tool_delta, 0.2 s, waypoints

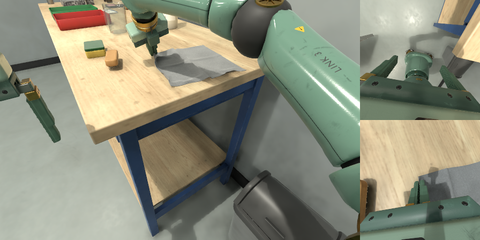R -93 212 607, 0 83 55, 88 -26 40, 2. L -245 191 156, 7 99 -10, 83 0 56, 110. Camera 1135, 0 65 76, 100 0 0

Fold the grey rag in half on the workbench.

R499498502501500499503 L500500500
